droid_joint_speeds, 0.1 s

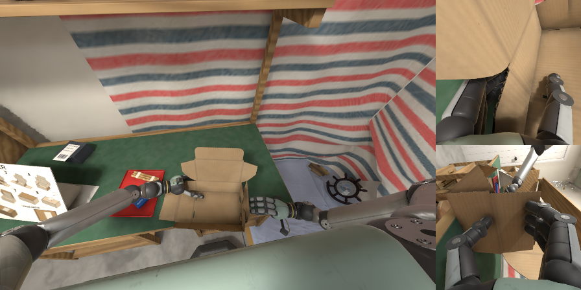R joints 37 68 -118 97 41 54 46, 290 -188 842, 22 98 1, 0 -1 100, 55, tips 0 -37 145, 23 36 147, 0 36 147, -23 36 147. L joints 37 43 -82 84 -12 27 108, 484 27 777, 18 -93 -33, -95 -8 -29, 65, tips 0 78 144, 23 6 139, 0 -5 146, -23 -3 145. Torso joints 766. Base. Head -10 50. Camera 129 -15 1488, 63 -11 -77, -17 -99 0

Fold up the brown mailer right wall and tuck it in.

[0.00, 0.00, 0.00, 0.00, 0.00, 0.00, 0.00, 0.56, 0.000, 0.000, 0.000, 0.000, 0.000, 0.000, 0.000, 0.000, 0.000, 0.000, 0.000, 0.000, -0.14, 0.10, 0.08, 0.22, 0.15, -0.30, 0.04, 0.43, 0.000, 0.000, 0.000, 0.000, 0.000, 0.000, 0.000, 0.000, 0.000, 0.000, 0.000, 0.000, 0.000, 0.000, 0.000, 0.00, 0.00, 0.00]
